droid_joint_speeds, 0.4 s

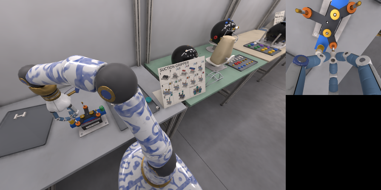R joints -20 22 22 85 -8 75 -133, 445 282 188, 0 0 -100, -100 9 0, 14, tips 0 -16 145, 12 7 144, -13 8 145. Torso joints 513. Base. Head -30 47. Camera 9 111 657, 59 -34 -73, -50 -87 0

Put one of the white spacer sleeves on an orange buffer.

[0.00, 0.02, 0.00, 0.04, -0.01, -0.05, 0.00, 1.00, 0.000, -0.001, 0.002, 0.000, 0.000, 0.000, 0.000, -0.003, 0.000, 0.000, 0.000, 0.000, 0.000, 0.00, 0.00]
